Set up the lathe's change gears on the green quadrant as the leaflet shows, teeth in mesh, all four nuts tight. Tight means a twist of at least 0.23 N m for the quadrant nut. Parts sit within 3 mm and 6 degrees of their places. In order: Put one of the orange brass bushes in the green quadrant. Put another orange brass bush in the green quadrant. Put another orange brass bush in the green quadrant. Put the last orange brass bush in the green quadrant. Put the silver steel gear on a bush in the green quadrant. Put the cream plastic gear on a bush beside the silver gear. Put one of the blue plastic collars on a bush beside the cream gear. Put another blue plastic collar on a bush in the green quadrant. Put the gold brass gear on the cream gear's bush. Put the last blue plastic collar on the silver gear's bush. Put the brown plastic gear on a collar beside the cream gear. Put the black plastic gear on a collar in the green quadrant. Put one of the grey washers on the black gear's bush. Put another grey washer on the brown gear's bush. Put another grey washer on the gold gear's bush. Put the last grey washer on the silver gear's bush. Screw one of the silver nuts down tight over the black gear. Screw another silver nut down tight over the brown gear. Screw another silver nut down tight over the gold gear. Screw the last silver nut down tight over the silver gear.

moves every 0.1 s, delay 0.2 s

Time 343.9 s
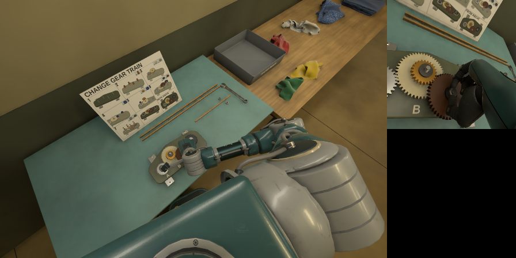C563 R486678304499600499470500596004t512534607i519561608m507545563r490543556l478542551e574612298

R499500499500500500500
hold
hold
hold
Rt511529477i506473479
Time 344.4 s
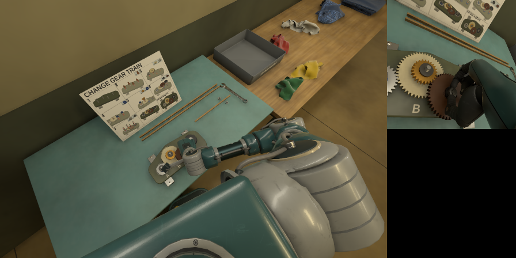C563 R486678303498600499468500595004t514534607i519561608m507545563r490543556l478542551e574611298

R500500499500502499500t506515491i502485492
R501500500500504499500t500499500i500499500
R502500500500504499500i500501500
Rt500498500i501502500
Rt500498500i500503500
Rt500497500i500504500
R499500499t501494499i499506499m500499504r500499502l500499501
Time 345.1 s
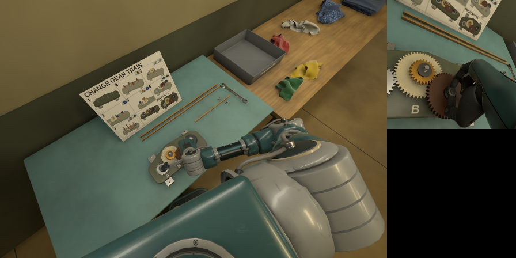C563 R486678304499600499471500596007t514532607i518562609m507545563r490543556l478542551e574612298

Rt502496499i499503499m500498507r500498506l501498505
Rt502499499m500499507r500499504l500499504
Rm500500506r500497504l500499503
Rm500501504r500498504l500500502
R499499499t501500500
